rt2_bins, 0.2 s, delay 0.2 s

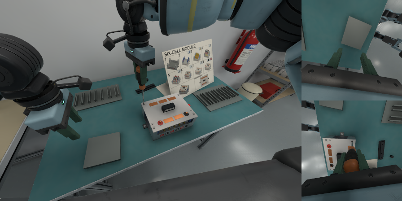R 517 -24 249, -2 1 -100, 88 47 -1, 29. L 372 194 193, -1 0 -100, -98 -21 1, 52. Base. Head -9 47. Camera 186 -12 477, 67 -10 -73, -15 -99 0

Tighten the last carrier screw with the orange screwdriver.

0 127 127 128 130 129 215 255 128 128 128 128 128 128 134 128 128 128 128 128
